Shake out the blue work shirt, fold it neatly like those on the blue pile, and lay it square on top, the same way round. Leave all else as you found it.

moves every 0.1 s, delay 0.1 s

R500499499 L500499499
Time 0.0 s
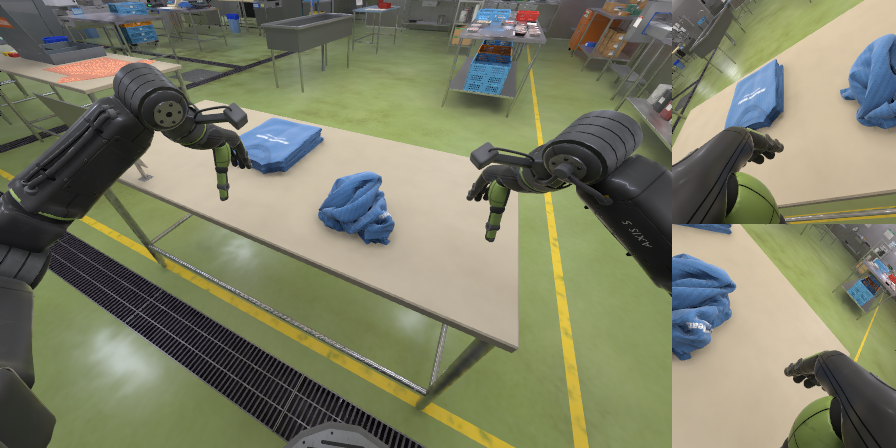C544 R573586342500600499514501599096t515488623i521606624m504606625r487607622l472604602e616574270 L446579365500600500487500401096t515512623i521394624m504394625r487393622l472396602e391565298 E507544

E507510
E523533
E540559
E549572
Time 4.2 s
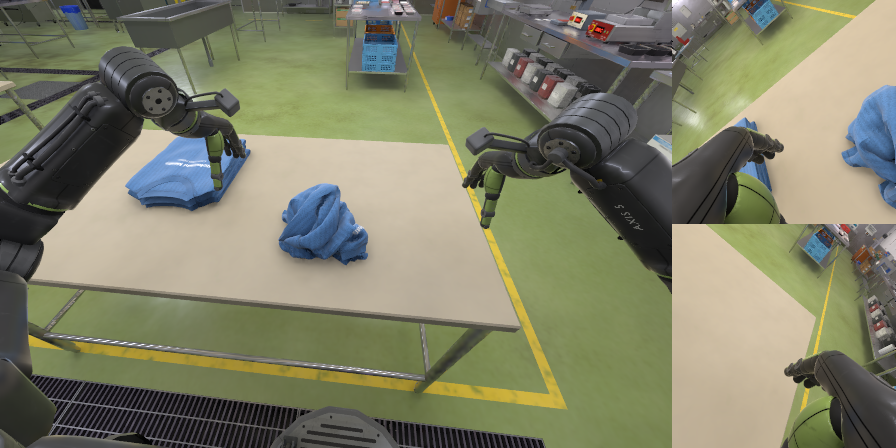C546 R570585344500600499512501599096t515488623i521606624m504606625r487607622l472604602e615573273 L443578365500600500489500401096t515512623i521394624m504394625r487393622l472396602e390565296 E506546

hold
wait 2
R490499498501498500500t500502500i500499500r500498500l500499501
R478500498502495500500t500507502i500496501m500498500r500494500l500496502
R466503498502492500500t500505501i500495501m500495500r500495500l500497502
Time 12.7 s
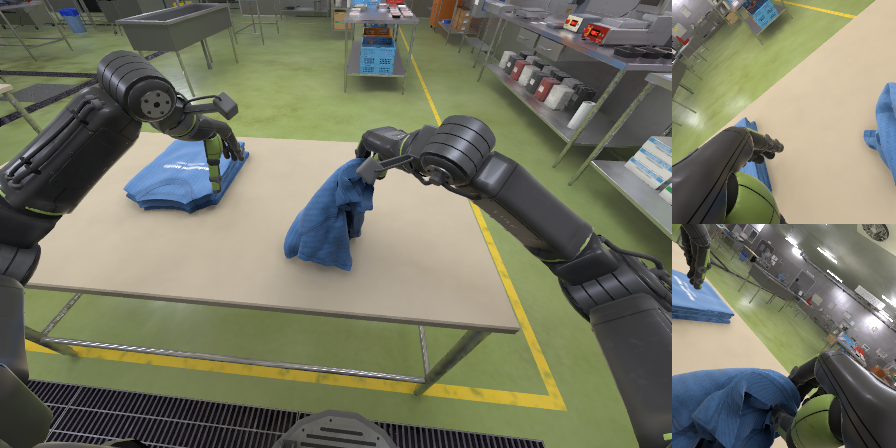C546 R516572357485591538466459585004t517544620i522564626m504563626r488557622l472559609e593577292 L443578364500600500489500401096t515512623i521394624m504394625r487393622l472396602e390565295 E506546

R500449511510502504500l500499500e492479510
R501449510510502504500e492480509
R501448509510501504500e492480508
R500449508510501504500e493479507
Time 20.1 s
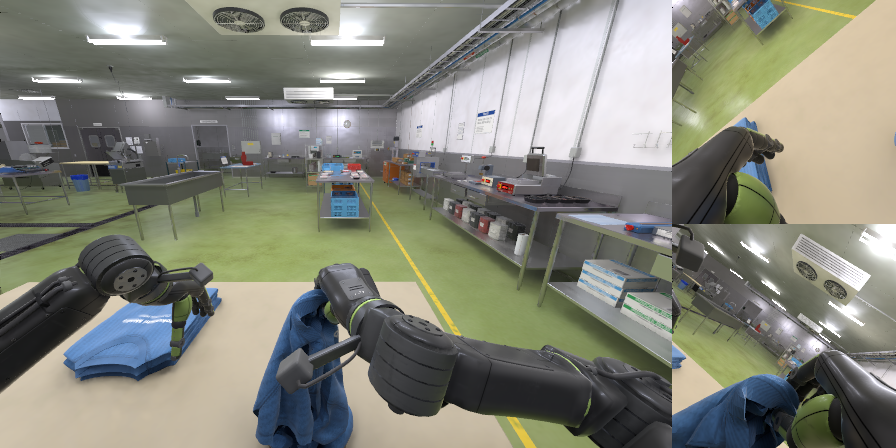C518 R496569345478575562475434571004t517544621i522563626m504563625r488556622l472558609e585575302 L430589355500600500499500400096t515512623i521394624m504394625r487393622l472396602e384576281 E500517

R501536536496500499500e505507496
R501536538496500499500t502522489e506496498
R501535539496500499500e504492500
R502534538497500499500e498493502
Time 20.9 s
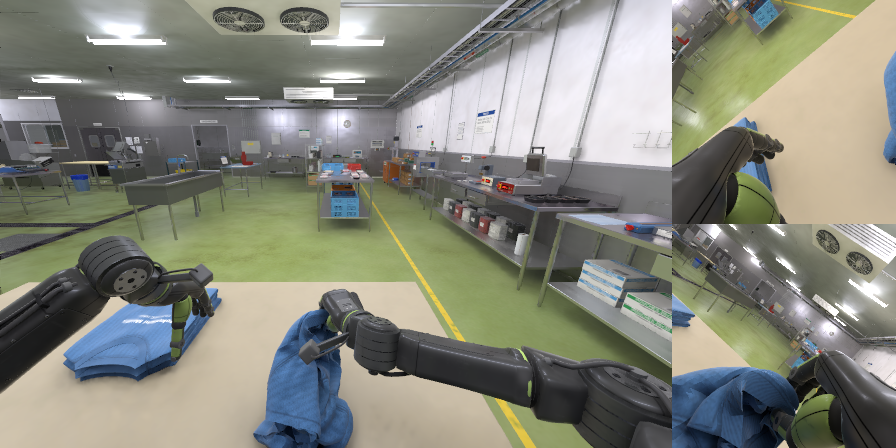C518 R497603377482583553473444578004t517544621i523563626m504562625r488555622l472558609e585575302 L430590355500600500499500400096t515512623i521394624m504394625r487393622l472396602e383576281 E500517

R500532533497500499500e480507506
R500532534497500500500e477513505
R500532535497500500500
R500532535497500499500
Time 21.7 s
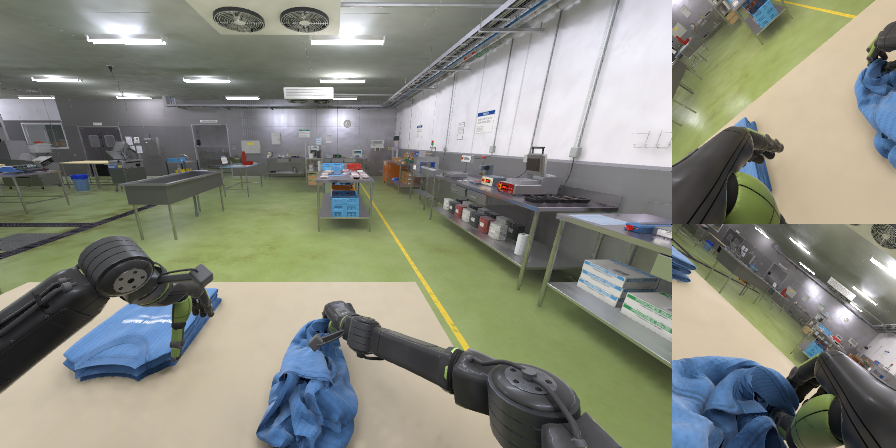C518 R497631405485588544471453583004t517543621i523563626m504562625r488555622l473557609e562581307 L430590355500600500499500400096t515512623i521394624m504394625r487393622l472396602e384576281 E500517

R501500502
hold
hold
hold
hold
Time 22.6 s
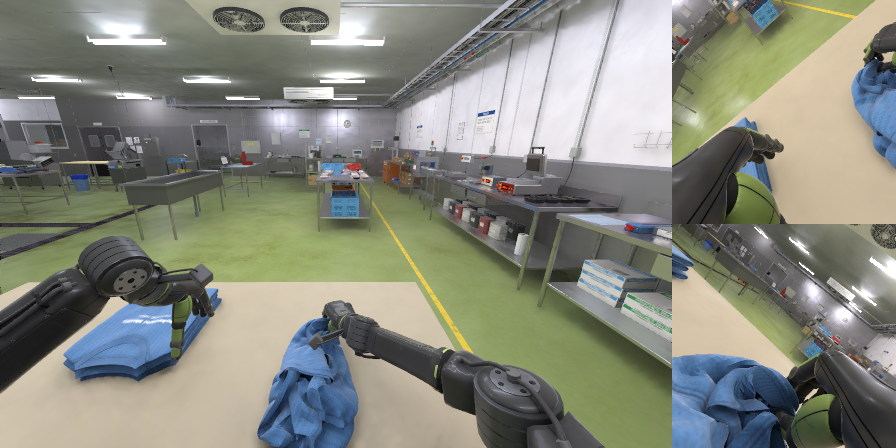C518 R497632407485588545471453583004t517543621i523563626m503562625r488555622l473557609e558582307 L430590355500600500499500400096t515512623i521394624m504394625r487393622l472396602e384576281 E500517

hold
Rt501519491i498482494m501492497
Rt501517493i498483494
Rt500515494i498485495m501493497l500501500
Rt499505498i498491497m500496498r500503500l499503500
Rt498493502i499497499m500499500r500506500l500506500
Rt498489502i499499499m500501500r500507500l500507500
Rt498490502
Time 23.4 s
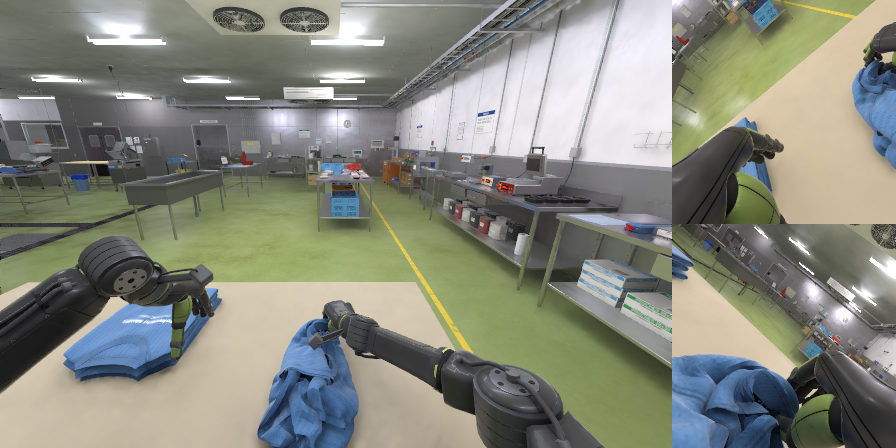C518 R497632407485588545471453583009t516538623i521562626m504561625r488559622l472561609e557582307 L430590355500600500499500400096t515512623i521394624m504394625r487393622l472396602e384576281 E500517

Rt499492501l500502500
R501499498t499489501i500506500m500505500r500506500l500506500
Rt500494500l500505500
Rt500498500
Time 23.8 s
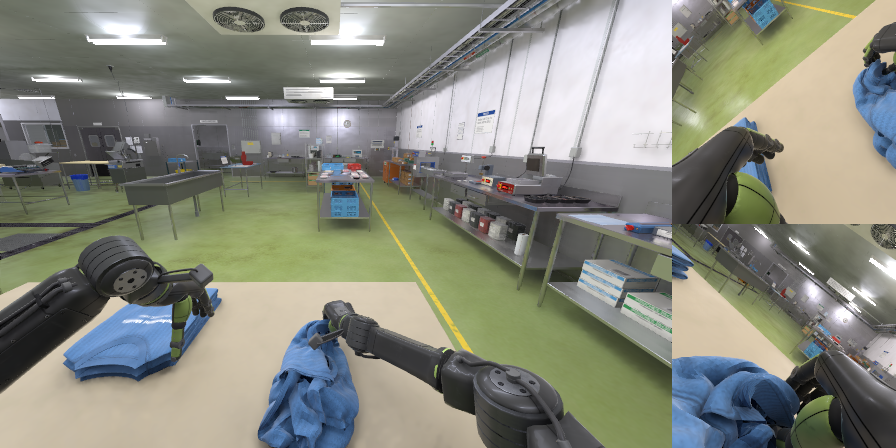C518 R497632407485588545471453583024t514526625i521565625m504565625r488565622l473567609e558582307 L430590355500600500499500400096t515512623i521394624m504394625r487393622l472396602e384576281 E500517

hold
Rt500496500i500505500m500506500r500505500l500506500
Rr500505500
Rl500504500
hold
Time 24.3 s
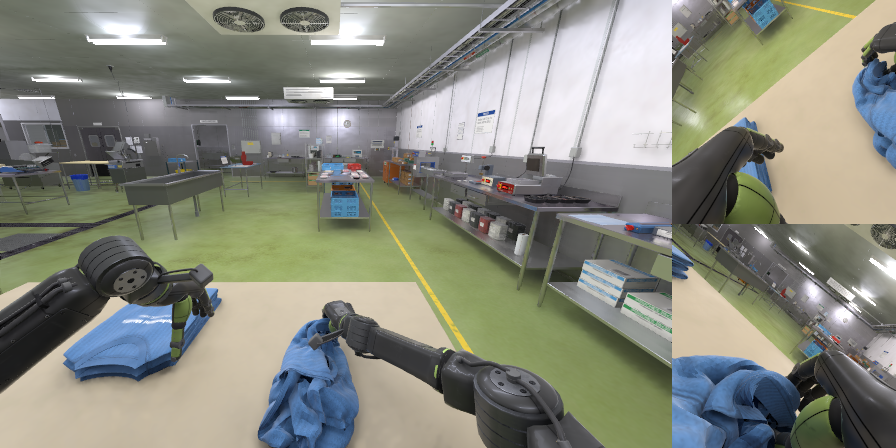C518 R497632407485588545471453583034t514523625i521571625m504571626r488571622l472574609e558582307 L430590355500600500499500400096t515512623i521394624m504394625r487393622l472396602e384576281 E500517

hold
hold
Rt501495500i500505500m500505500r500505500l500505500
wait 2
Rr500502500
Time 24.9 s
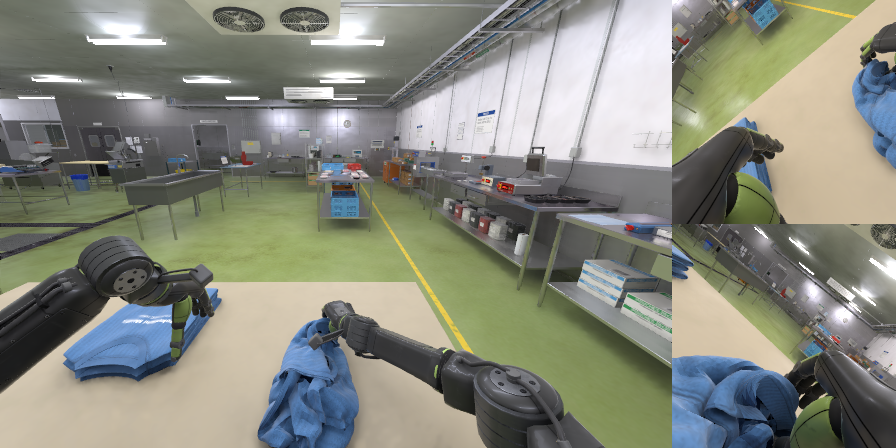C518 R497632407485588545471453583043t515518625i521576625m504577626r488576622l472579609e558582307 L430590355500600500499500400096t515512623i521394624m504394625r487393622l472396602e384576281 E500517

Rl500501500
hold
Rt500497500i500503500m500503500r500503500l500503500
hold
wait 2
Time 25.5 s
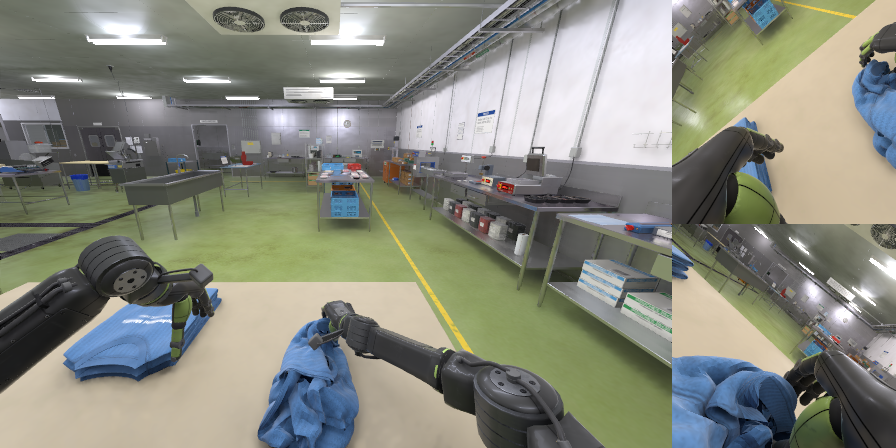C518 R497632407485588545471453583051t515514625i521580625m504580626r487581622l472582609e558582307 L430590355500600500499500400096t515512623i521394624m504394625r487393622l472396602e384576281 E500517

hold
hold
R504488498t500498500i500501500m500501500r500501500l500502500
R507476498t500495500i500504500m500504500r500504500l500504500
R513466499
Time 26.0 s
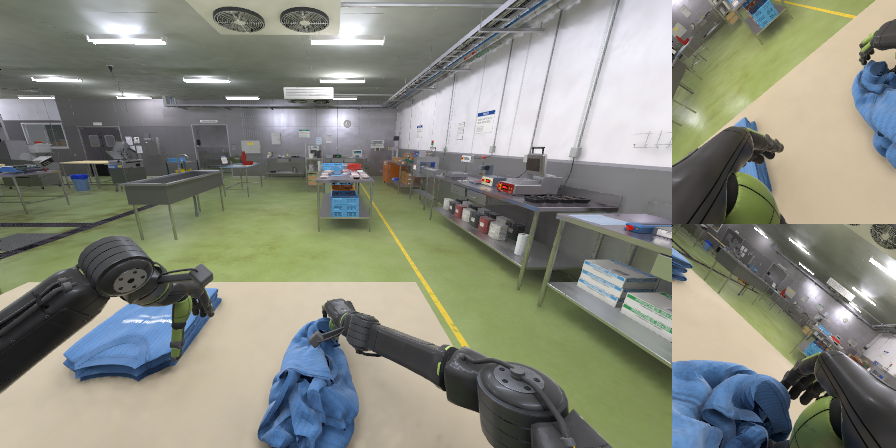C518 R498629407485588545471453583053t515513625i521581625m504581626r487581622l472584609e559581307 L430590355500600500499500400096t515512623i521394624m504394625r487393622l472396602e384576281 E500517

R517462498499500500500t500496500i500504500m500504500r500504500
R521465498498501500500l500502500
R524472498497502499500
R527479496496503499500
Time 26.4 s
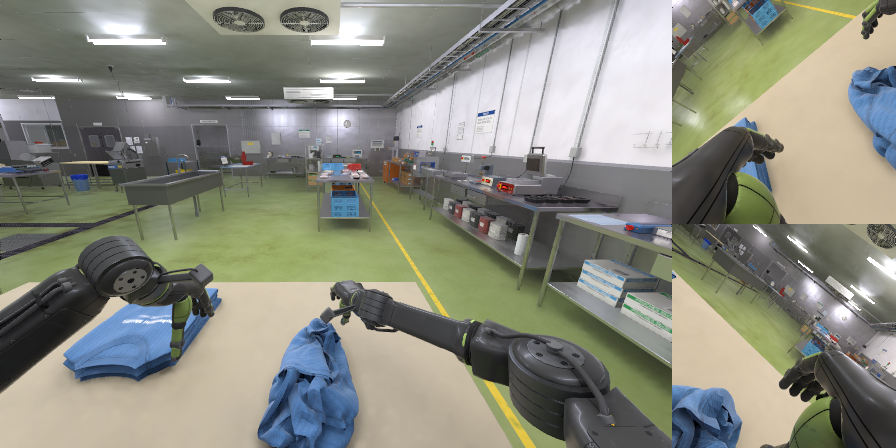C518 R505614407485589543472454584062t515508625i521585625m504585626r487586622l472588609e567571308 L430590355500600500499500400096t515512623i521394624m504394625r487393622l472396602e383576281 E500517

R530481493495504499500
R534483490494505498500
R537484488494505498500
R540487486494504499500
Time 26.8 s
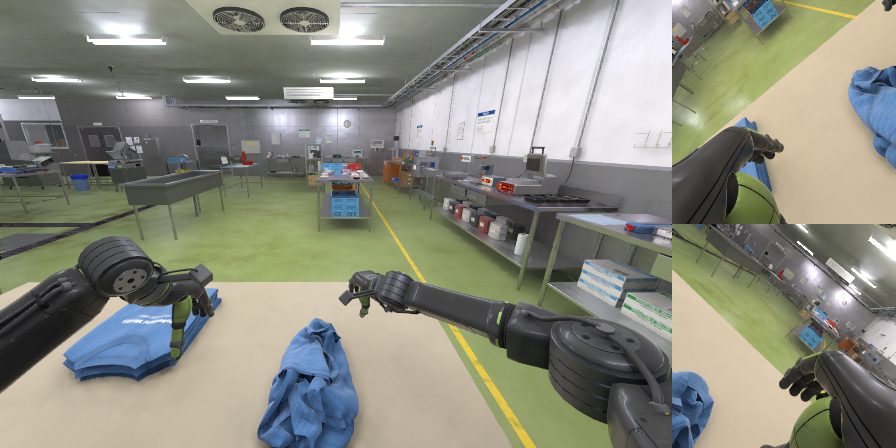C518 R519607404490592537477462589062t515508625i521585625m504586626r487586622l472588609e577562305 L430590355500600500499500400096t515512623i521394624m504394625r487393622l472396602e383576281 E500517

R544489484494504499500
R547490481494504498500
R547493480494504498500
R541496483495504499500
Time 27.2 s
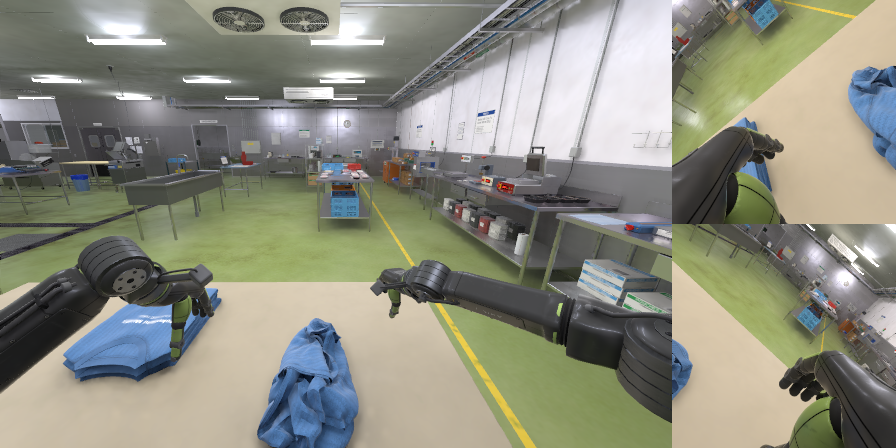C518 R538603396494595530482470594062t515508625i521585625m504586626r487586622l472588609e591556299 L430590355500600500499500400096t515512623i521394624m504394625r487393622l472396602e383576281 E500517

R531498488497503499500
R516499493
R505499497499500500500
hold
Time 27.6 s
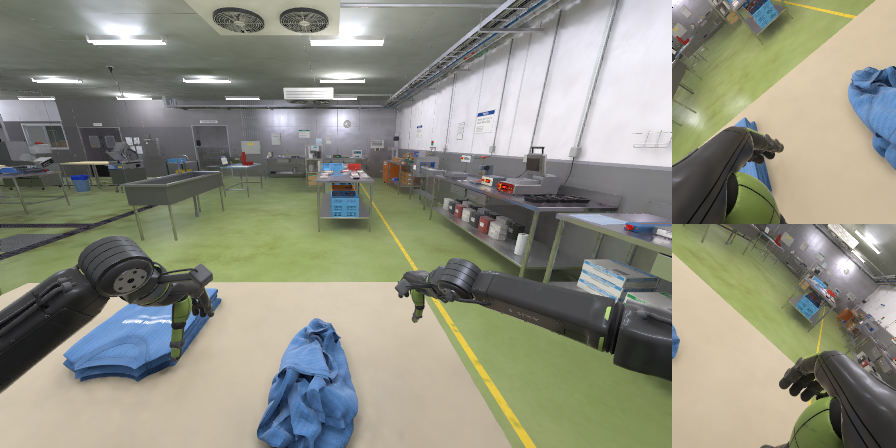C518 R549602392496596526484474595062t515508625i521585625m504586626r487586622l472588609e600555294 L429590355500600500499500400096t515512623i521394624m504394625r487393622l472396602e383576281 E500517

hold
E500502
E500519
E500548
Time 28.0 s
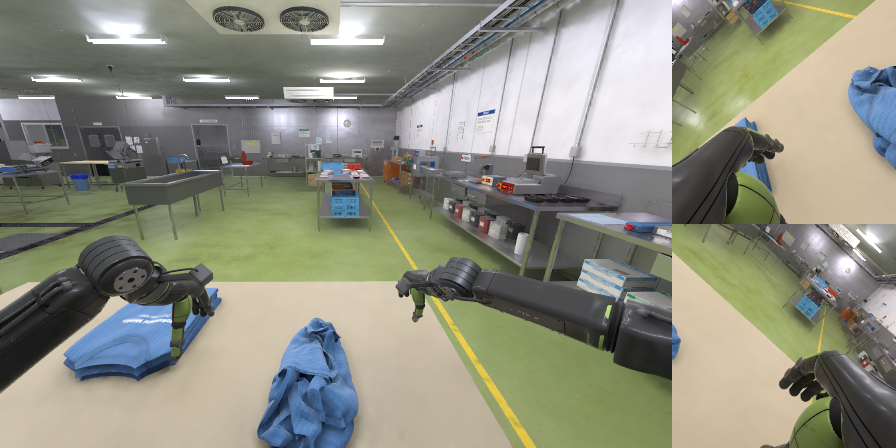C518 R549602392496597526485474595062t515508625i521585625m504586626r487586622l472588609e600555293 L430589355500600500499500400096t515512623i521394624m504394625r487393622l472396602e383576281 E500518

E500578
E500594
E500589
E500564
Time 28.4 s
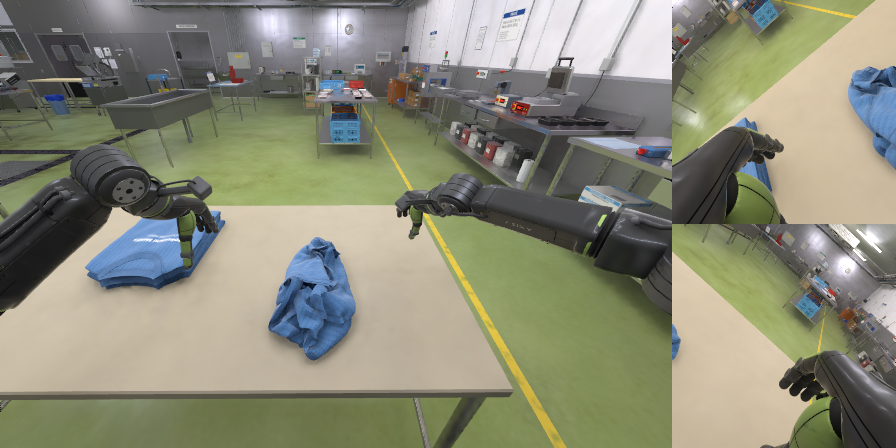C537 R549594393496597526485474595062t515508625i521585625m504586626r487586622l472588609e600547295 L430582356500600500499500400096t515512623i521394624m504394625r487393622l472396602e383568282 E500536

hold
hold
hold
hold
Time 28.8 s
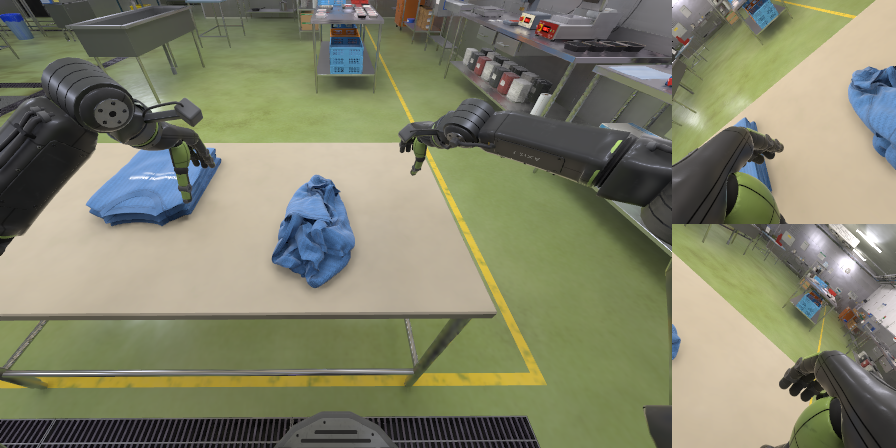C546 R549591395496597526485474595062t515508625i521585625m504586626r487586622l472588609e600544296 L429578358500600500499500400096t515512623i521394624m504394625r487393622l472396602e383565284 E500546

hold
hold
R494499493t500501500i500499500m500499500r500499500l500499500
R486499485t500503500i500498500r500497500l500497500
R479499477m500497500
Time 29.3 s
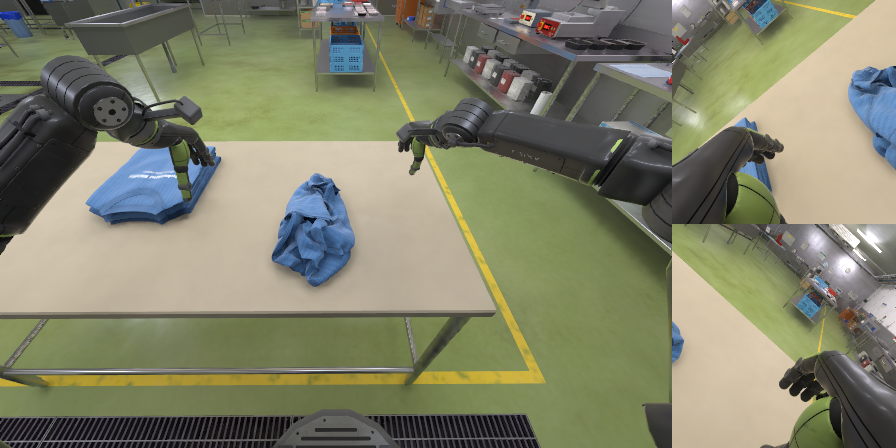C546 R547591393496597526484474595062t515509625i521585625m504585626r487586622l472587609e600543296 L429578358500600500499500400096t515512623i521394624m504394625r487393622l472396602e383565284 E500546

R473500472t500506500i500496500r500497500l500497500
R471501470t500502500i500497500m500496500r500498500
R470502470t500507499i500496500m500497499r500497500l500497500
R471502470t500502500m500497500r500497500
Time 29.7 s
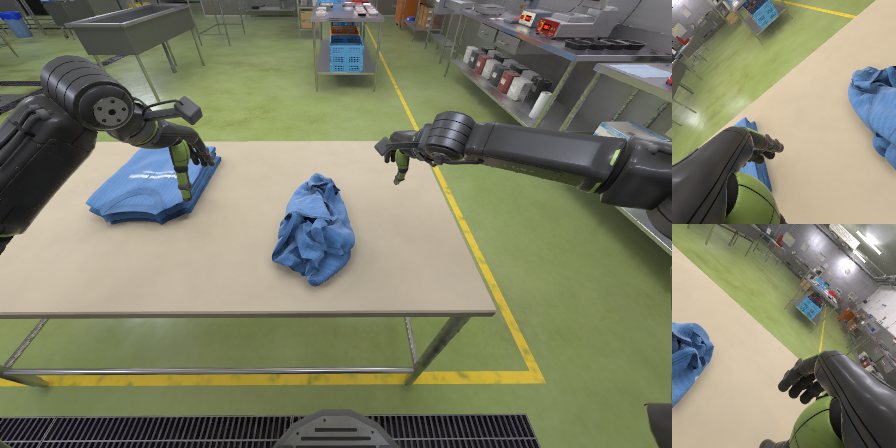C546 R535591381496596526485474595053t515513625i521581625m504582626r487582622l472584609e600543296 L429578358500600500499500400096t515512623i521394624m504394625r487393622l472396602e383565284 E500546

R472503470t500507499i500496500m500498500r500496500l500497500
R472504470t500501500i500498500m500497500
R472504470t500505500i500497500m500498500r500498500l500498500
R472506470501499500500t500499500i500499500m500498500e489499507
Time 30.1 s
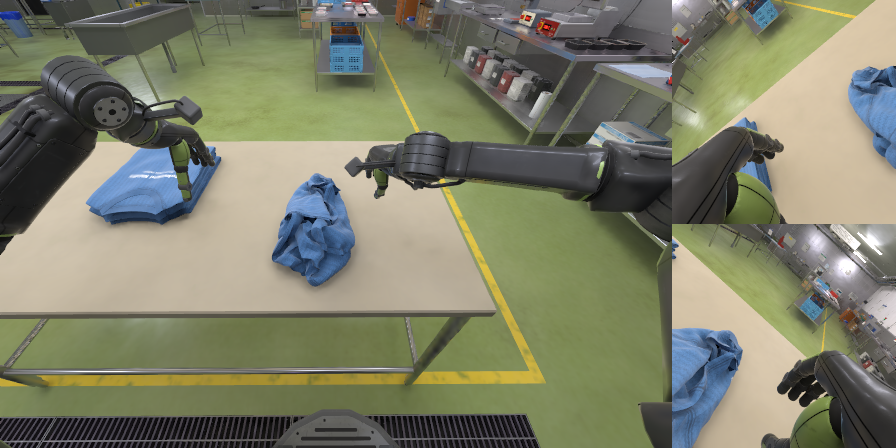C546 R522593368496596526485474595045t515518624i521578625m504578625r487578622l472580609e598543298 L430578358500600500499500400096t515512623i521394624m504394625r487393622l472396602e383565284 E500546

R472508470503498501500t500503500i500497500r500498500l500498500
R474510470503499501500t500499500i500499500m500498500
R474513470503499500500m501500500r500498500l500498500
R474516470503498500500t500504500i500498500m500498500
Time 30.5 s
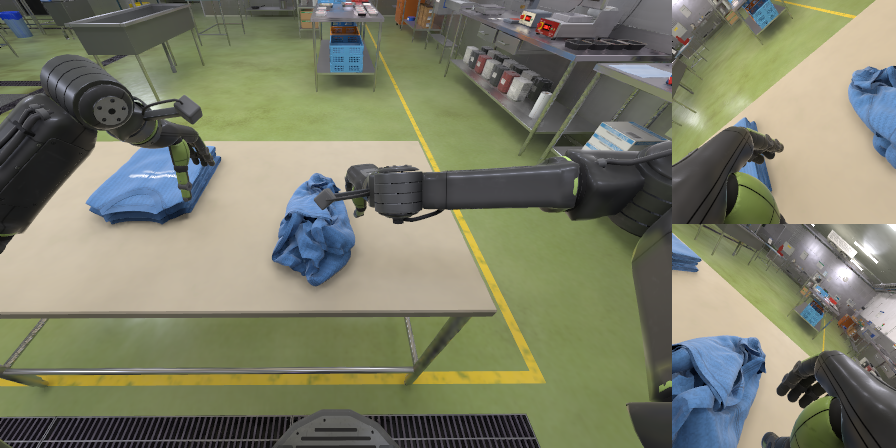C546 R510597356495595530484470594041t515520624i521575625m504577625r487576622l472578609e592544301 L430578358500600500499500400096t515512623i521394624m504394625r487393622l472396602e383565284 E500546

R475516472502499501500t499500500i500499500m500499500r500499500l500498500
R480513477502499501500t500504500i500497500m500498500r500499500
R487509483t500498500i501500500
R494504490i500501500m500499500
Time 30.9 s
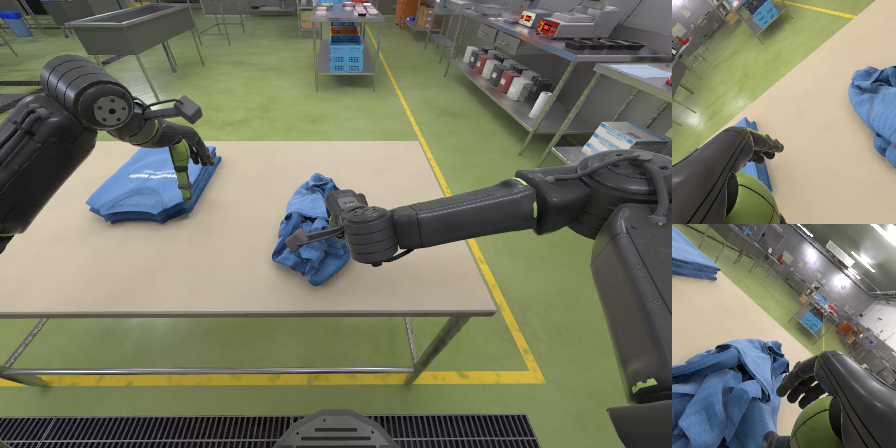C546 R500603345493594534482466592038t515521624i521573625m504575625r488575622l472577609e584549306 L430578358500600500499500400096t515512623i521394624m504394625r487393622l472396602e384565284 E500546

Rt500498500i500501500
hold
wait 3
R501499500
hold
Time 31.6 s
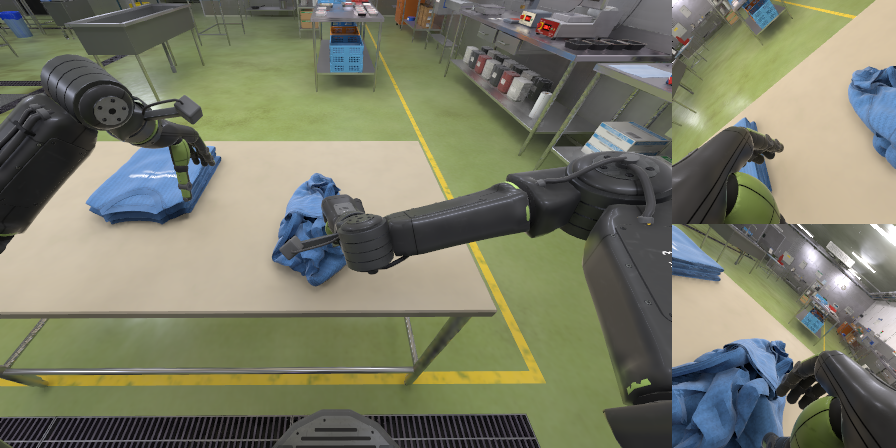C546 R498604344493594533482466592040t515520624i521574625m504574625r488575622l472576609e582550307 L430578358500600500499500400096t515512623i521394624m504394625r487393622l472396602e384565284 E500546

hold
hold
R499502496503500500500i500499500m500499500r500499500
R497506493506501501500t500501500m500499500r500498500l501499500
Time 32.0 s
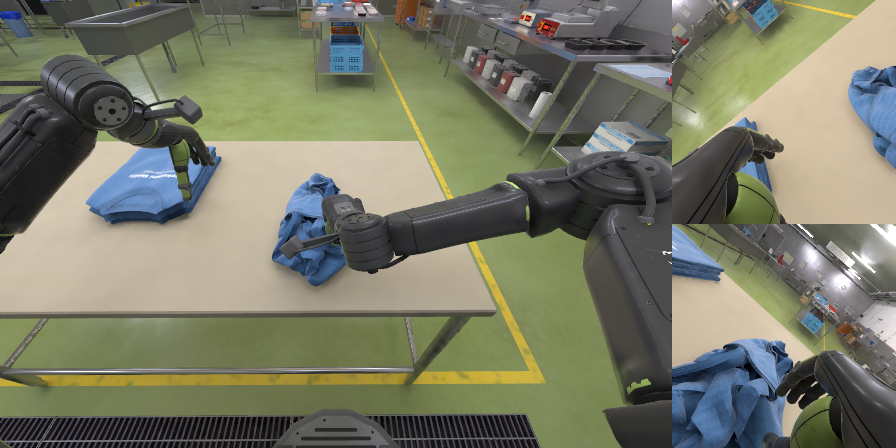C546 R498604344493594534482465592040t515520624i521574625m504574625r488575622l472576609e582550307 L430578358500600500499500400096t515512623i521394624m504394625r487393622l472396602e384565284 E500546

R496510492509501502500t500505500i500497500
R493512490510501503500t500501500i500499500e476482507
R493515490510501503500t500504500i500497500m500498500r500499500l500498500e445443507
R497515495512502502500t500499500i500499500e424434501
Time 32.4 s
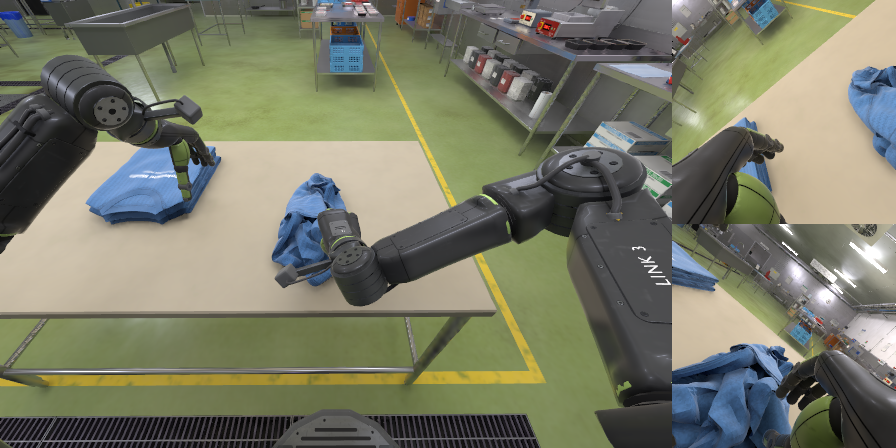C546 R495609341491588546484453587035t515522624i521572625m504573625r488573622l473576609e575550309 L429578358500600500499500400096t515512623i521394624m504394625r487393622l472396602e383565284 E500546

R501517500510503501500e431462496
R501519504505502501500t500499500i500501500e453490496
R501519506t500503500i500498500r500498500l500498500e473502498
R501512508500500500500t500507499i500496500m500499500r500495500l500495500e486503499
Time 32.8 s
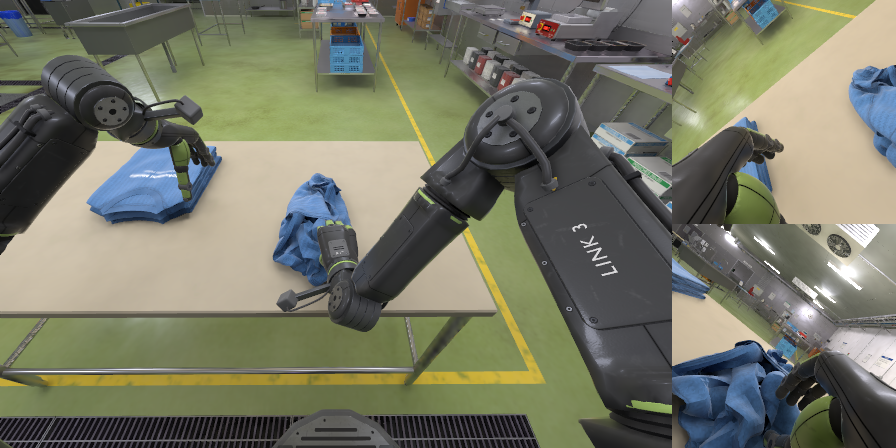C546 R495617342491582557487442581034t515522624i521571625m504572625r488572622l473574609e549532309 L430578358501600500499500400096t515512623i521394624m504394625r487393622l472396602e384564284 E500546

R500505506t500502500i500499500r500494500l500494500e494501500
R500502502t500499500m500499500r500500499l500501500e497501500
Rm500499500r500502500
Rr500503500
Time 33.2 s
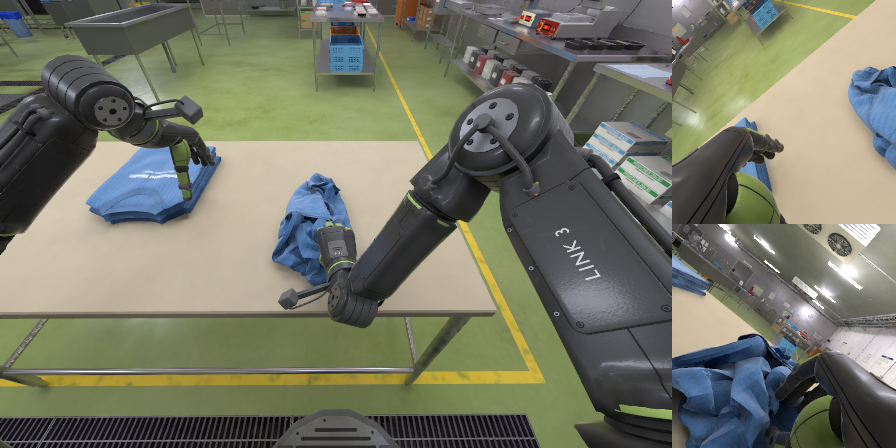C546 R495620344491582557487443581030t515525624i521570625m504571625r488568621l472570610e545533309 L430578358500600500499500400096t515512623i521394624m504394625r487393622l472396602e384564284 E500546

hold
Rt500502500i500498500r500495500l500494500
Rt501510498i500495499m500498499
Rt501517496i500491498m500496499r500495500
Rt501517496i500491498m500495499r500497500l500498500
